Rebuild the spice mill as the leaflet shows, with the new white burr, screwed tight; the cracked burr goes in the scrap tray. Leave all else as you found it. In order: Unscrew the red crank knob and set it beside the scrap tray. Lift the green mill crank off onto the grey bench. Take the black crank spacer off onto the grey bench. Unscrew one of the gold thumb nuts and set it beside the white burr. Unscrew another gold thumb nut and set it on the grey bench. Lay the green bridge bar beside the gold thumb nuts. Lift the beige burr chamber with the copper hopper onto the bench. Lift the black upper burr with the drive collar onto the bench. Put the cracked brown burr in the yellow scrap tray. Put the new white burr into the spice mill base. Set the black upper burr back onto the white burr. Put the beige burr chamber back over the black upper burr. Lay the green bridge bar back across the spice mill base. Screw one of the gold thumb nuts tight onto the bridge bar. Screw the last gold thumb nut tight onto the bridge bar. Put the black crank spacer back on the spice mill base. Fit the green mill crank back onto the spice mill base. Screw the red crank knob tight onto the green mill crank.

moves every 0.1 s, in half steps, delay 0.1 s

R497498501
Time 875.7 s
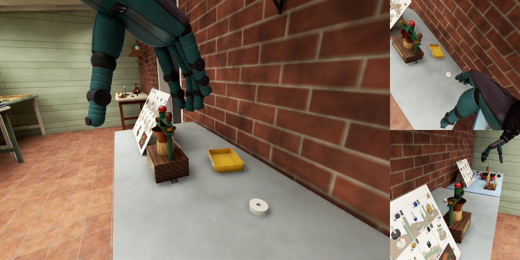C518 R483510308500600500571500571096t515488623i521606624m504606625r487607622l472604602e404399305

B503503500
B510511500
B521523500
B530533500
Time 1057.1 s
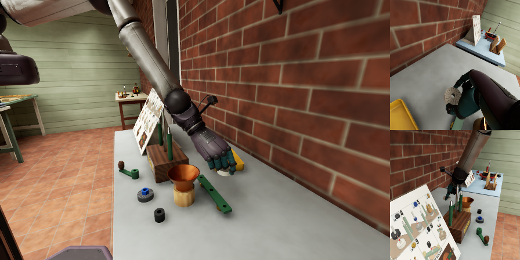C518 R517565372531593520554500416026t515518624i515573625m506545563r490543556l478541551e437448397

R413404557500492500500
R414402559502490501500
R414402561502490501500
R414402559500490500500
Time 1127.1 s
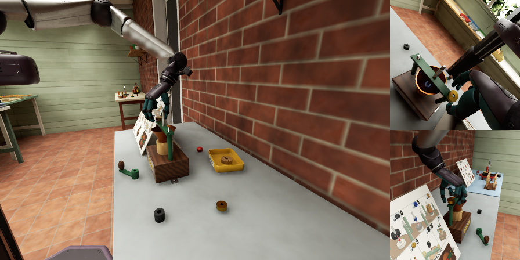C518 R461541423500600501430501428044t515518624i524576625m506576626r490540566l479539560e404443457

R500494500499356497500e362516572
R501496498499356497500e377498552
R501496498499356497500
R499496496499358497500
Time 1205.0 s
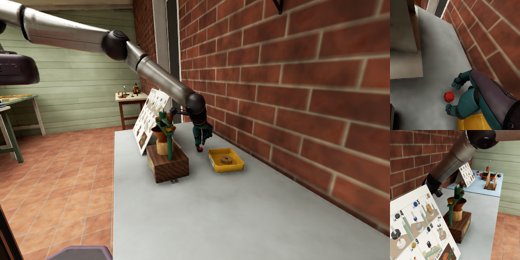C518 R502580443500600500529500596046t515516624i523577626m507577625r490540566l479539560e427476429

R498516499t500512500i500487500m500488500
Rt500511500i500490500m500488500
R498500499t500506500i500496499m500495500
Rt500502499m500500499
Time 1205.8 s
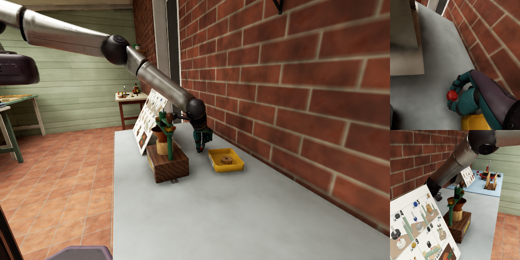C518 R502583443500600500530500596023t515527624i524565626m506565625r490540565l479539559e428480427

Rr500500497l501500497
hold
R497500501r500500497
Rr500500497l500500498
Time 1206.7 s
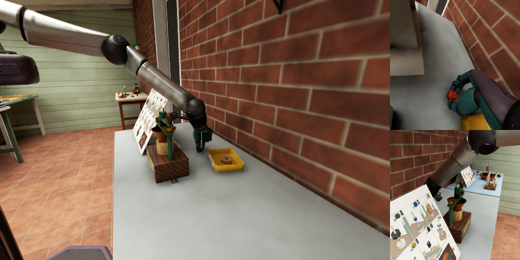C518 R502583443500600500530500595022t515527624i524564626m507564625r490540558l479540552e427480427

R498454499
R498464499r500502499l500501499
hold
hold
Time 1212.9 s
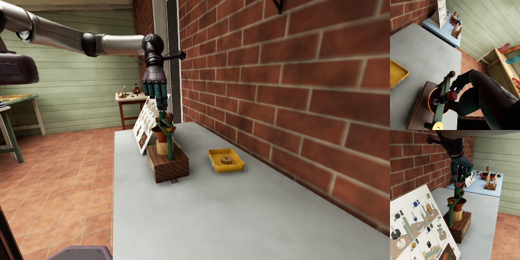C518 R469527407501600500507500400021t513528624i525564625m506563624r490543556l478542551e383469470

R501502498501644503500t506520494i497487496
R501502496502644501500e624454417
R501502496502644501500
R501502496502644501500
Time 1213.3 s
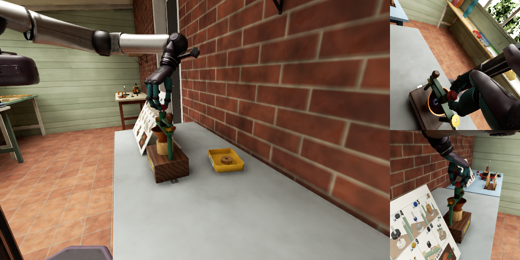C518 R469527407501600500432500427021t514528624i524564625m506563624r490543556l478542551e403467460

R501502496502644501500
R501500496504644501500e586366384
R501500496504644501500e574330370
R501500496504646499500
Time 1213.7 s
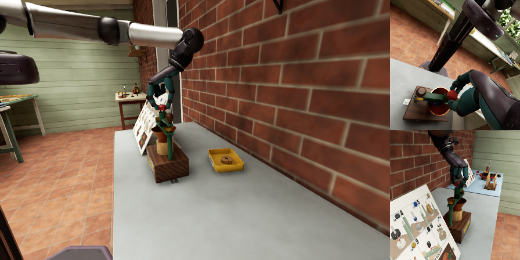C518 R469527407500600499400500499021t513528624i523564625m506563624r490543556l478542551e418457446

R501500498502648501500
R501500498500646500500
R501500498500646500500t508520494
R499500496501646498500
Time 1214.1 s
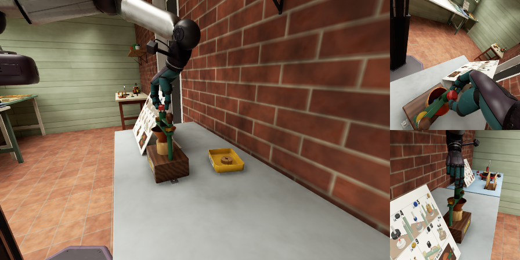C518 R469527407500600500432500573021t513528624i523564626m506563624r490543556l478542551e424436431

R499500496503646499500
R499500496501646498500
R497500497501644498500
R497500497501644498500
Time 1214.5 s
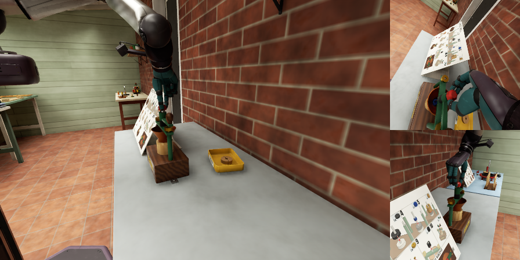C518 R469527407500600500508500600021t516528624i524564626m506562624r490543556l478542551e420427431

R497500497500644500500t503520494m500494498
R497500497500646500500e417458566
R496500499500646500500
R496500499498646499500
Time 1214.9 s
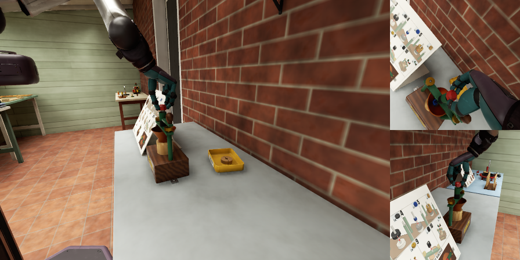C518 R469527406499600500579500562021t516527624i523564626m506561624r490543556l478542551e410418439

R496500499498642499500
R496502499498638499500
R498502499499634497500
R500500500499632497500
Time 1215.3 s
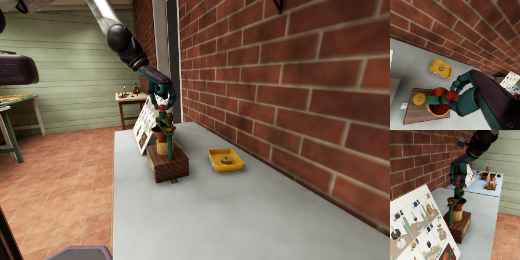C518 R469527406499600500599501485020t515527624i523563625m506561624r490543556l478542551e396411445

R500500500498634499500
R500500500499636502500
R498500499501640503500e552524474
R497500501501644503500
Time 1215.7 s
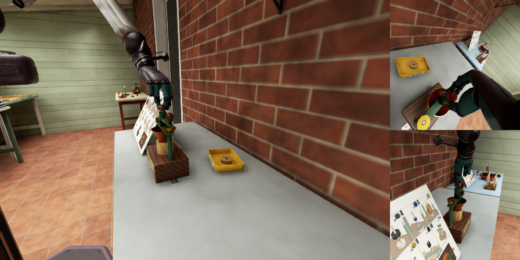C518 R469527406501600500561499421021t513526624i523562625m506561624r490543556l478542551e399404437

R499500502501644503500e568556484
R499500502501644503500
R500500500502644501500
R500500500502644501500t507522494
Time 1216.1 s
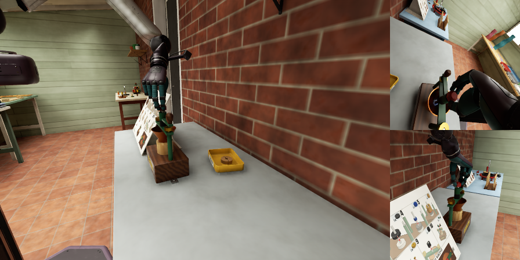C518 R469527406501600500484500401020t513527624i523562625m506561624r490543556l478542551e409412434

R503500499502644501500
R503500499504644501500e570552432
R503500497504636501500
R501500496504614501500
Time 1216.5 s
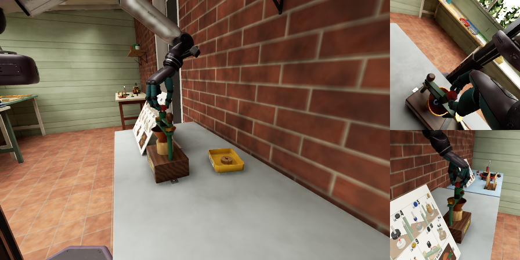C518 R469527407501600499416500445020t513528624i523564626m506563625r490543556l478542551e420422428

R499500496501592503500e523534486
R499502496501578503500e506558540
R499500496502566501500t505513496i499491497m500495498e495580576
R499500496501548498500t501503500i500498500m500499500e496576568
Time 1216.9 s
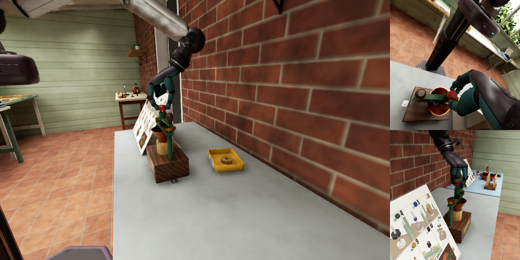C518 R469527407499600500400499501020t513528624i523564626m506563625r490543556l478542551e425427423

R501500496501528498500t500499500i500502500m500502500e495554544
R501500496501514498500t500497500i500504500m500504500
Rt501494500i499508500m500507500r500500501l500500501
R499500497t502489500i499512499m500512500r500500503l500498504
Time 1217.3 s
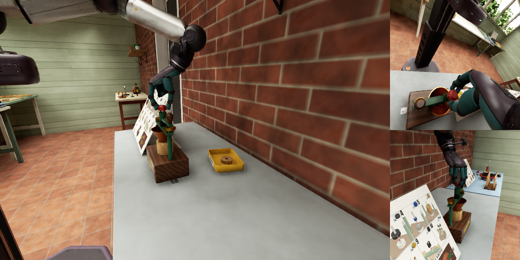C518 R469527406500600500403500523025t512526624i524566626m506565625r490543556l478542551e424437432

Rt502492500i500509500m501512500r500499503l500499503
Rt502496500i500504500m501506500r500498506l501498505
Rm501500500r500499504l500500503
Ri500499500m500498500r500500504l500500503
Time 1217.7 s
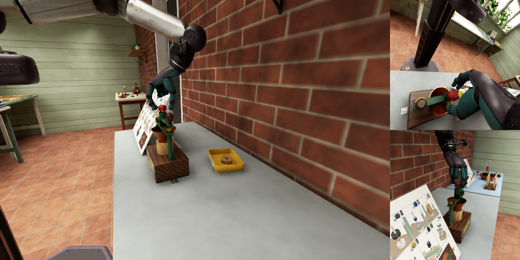C518 R469527406500600500403500524045t514517624i523577626m506578625r490541560l478540554e424437432

Rr500500502l500500502
R496498501r500500502
Rr500500502
Rr500500502l501500501
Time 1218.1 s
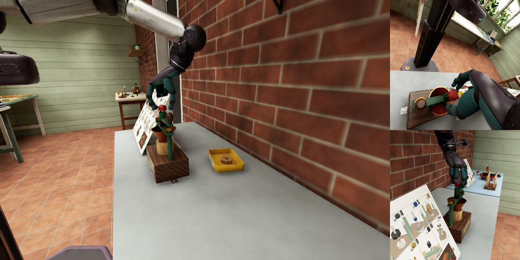C518 R469527406500600500403500524044t515518624i523576626m506576625r490541564l478540558e424437432

R497498501r500499501
Rr500499501
Rl500499501
R498498499500498500500
R498498499500468500500
R497500497500424500500
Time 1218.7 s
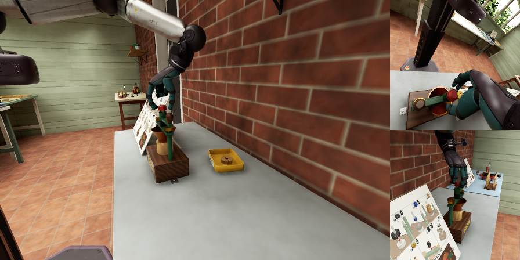C518 R469527407500600500403500524044t515518624i523576626m506576625r490540566l479539559e423437433

R498500499500386500500e459510563
R497500501500366500500
R497498501500360500500
R498496499500358500500
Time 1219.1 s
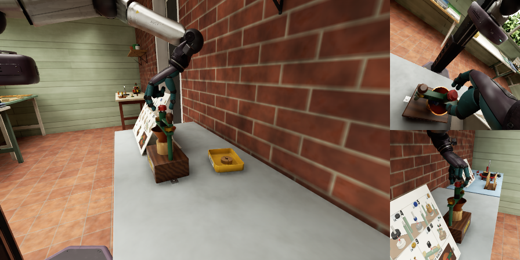C518 R469527407500600501404501472044t515518624i523576626m506576625r490540566l478539560e418438441

R497496497498358499500
R499496497498358499500
R498496499496358499500
R498498499498358499500
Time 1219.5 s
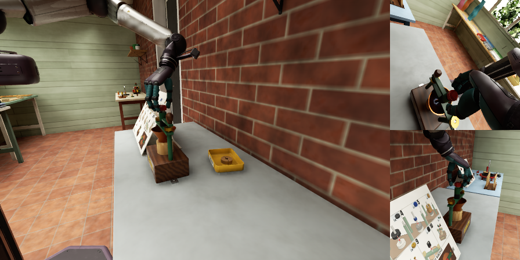C518 R469527407500600501454501411044t515518624i523576626m506576625r490540566l478539560e404432453

R496498501498358499500
R496498499498358499500
R498498499499358497500
R499500497499358497500
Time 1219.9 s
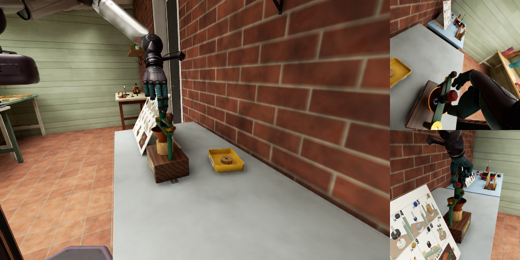C518 R469527407499600501533501406044t515518624i523576626m506576625r490540566l478539560e392420456

R497500497501360498500
R496498499501362498500
R497496501503366499500e572418315
R499494502503372497500
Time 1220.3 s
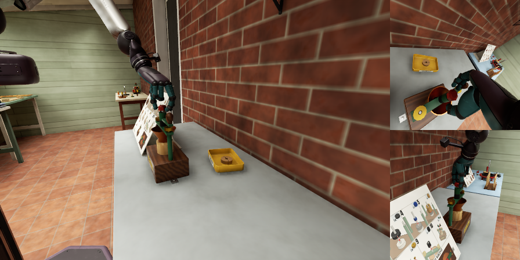C518 R468528406498600499591501458044t515518624i523576626m506576625r490540566l478539560e397404438

R499494504503378497500
R497494503505386497500
R497494501504390499500e540496353
R500494500503388499500e537514409
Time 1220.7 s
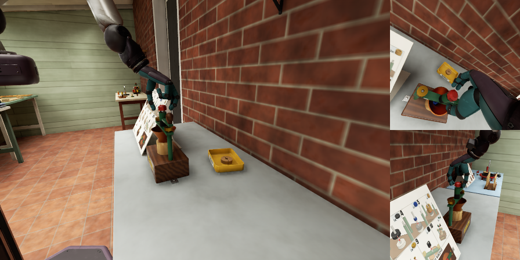C518 R468528407500600499596501528044t515518624i523576626m506576625r490540566l478539560e407396409

R498498499502376501500
R494500498501366503500
R491502495501362504500
R490502491499360504500
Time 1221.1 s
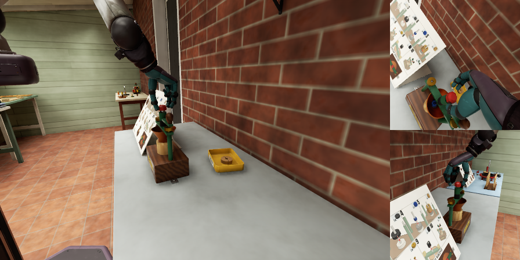C518 R469527408502600500556499583044t515518624i523576626m506576625r490540566l478539560e414400397

R492500493499360502500
R494500494499358502500
R495498494499358502500
R497500495499358502500
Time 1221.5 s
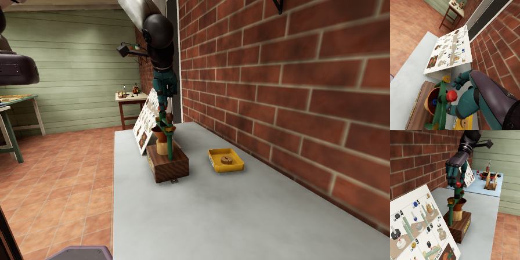C518 R469527407501600500489500599044t515518624i523576626m506576625r490540566l478539560e422410398

R497500497499360502500e528566559
R497500497499360502500e513566598
R496498499497360501500e496566635
R497498501497358501500e476566658
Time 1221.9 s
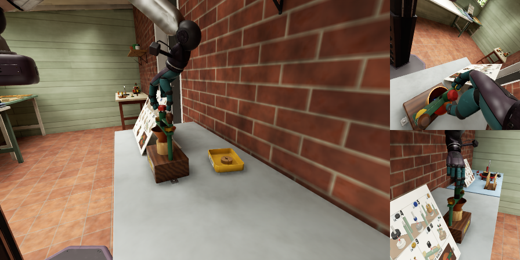C518 R469527406501600501415500552044t515518624i523576626m506576625r490540566l478539560e427420406

R497498503497358501500e453562665
R497496503497358501500e433562668
R497496501497358501500e410562667
R497496501498358499500e391562661
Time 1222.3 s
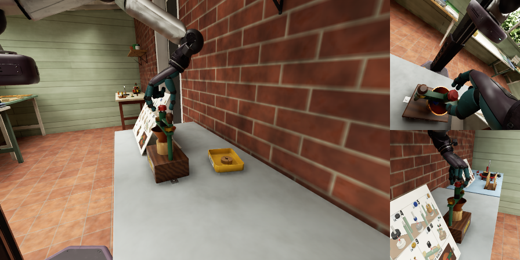C518 R469528407500600501403501474044t515518624i523576626m506576625r490540566l478539560e421430432

R498496499498358499500e376566650
R498494499498358499500e367558630
R500494500498358499500e366546607
R501494498499358497500e380510576
